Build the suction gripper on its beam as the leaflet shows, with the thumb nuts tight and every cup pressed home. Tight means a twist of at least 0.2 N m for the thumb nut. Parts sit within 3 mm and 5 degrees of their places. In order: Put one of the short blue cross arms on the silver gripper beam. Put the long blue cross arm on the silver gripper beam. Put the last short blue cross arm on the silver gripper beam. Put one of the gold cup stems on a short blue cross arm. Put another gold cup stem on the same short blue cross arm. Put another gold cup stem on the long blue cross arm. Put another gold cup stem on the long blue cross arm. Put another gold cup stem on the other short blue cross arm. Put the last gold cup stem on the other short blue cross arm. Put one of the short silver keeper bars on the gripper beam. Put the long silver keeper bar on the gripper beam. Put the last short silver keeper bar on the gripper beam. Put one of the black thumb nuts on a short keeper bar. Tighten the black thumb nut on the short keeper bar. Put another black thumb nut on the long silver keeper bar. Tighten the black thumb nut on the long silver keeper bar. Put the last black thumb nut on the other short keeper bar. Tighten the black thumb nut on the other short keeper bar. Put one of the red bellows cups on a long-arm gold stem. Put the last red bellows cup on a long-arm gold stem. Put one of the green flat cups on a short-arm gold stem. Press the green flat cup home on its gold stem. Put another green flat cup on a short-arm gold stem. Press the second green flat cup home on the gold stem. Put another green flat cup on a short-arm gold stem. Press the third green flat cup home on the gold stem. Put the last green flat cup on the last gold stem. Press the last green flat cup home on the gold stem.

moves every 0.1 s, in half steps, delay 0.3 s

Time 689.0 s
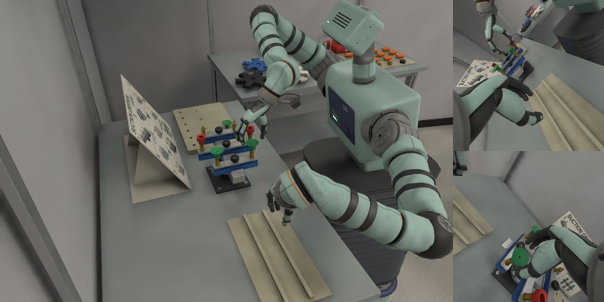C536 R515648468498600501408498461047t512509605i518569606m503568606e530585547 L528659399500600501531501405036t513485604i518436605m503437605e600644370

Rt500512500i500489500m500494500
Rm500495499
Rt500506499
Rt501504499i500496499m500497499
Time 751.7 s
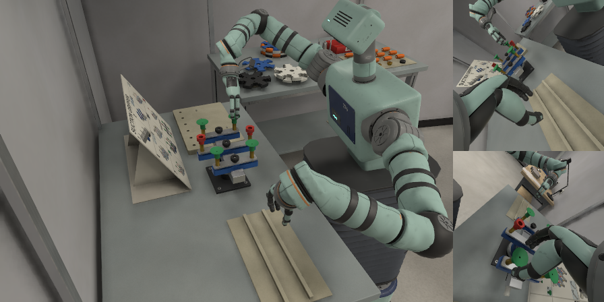C536 R501648506498600498503498400052t513507604i518571606m503572605e530600597 L528659399500600501531501405036t513485604i518436605m503437605e600644370

Rt500510500i500487500m500488500
Rt500509500m500489500
Rt500509500i500493499m500495500
Rt500503500m500496500
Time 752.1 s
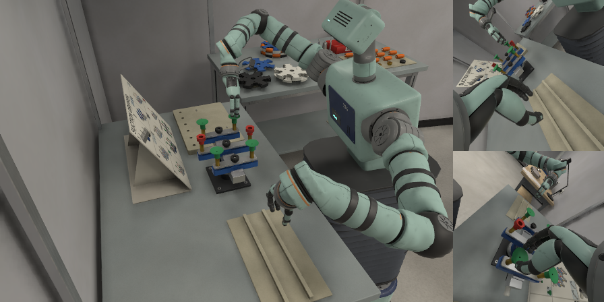C536 R501648506498600498503498400024t513520604i518558606m503558605e530600597 L528659399500600501531501405036t513485604i518436605m503437605e600644370

Rt500503500
Rt500505498i500495499m500497499
Rt500501500i500499500m500499500
Rt500504499i500498499m500498499
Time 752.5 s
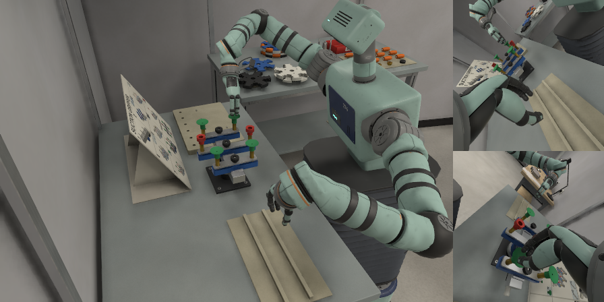C536 R501648506498600498503498400008t513529604i518549605m503549606e530600597 L528659399500600501531501405036t513485604i518436605m503437605e600644370

R502498502t501510497i500495498m500497499
R502500502t500499501i500502501m500501500
R502500500
R500500500i500503501
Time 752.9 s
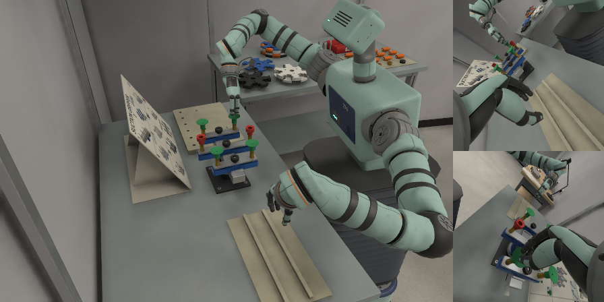C536 R501648506498600498503498400000t513534603i518545604m503546605e530600597 L528659399500600501531501405036t513485604i518436605m503437605e600644370

R500500502
R502502502
hold
R500500502
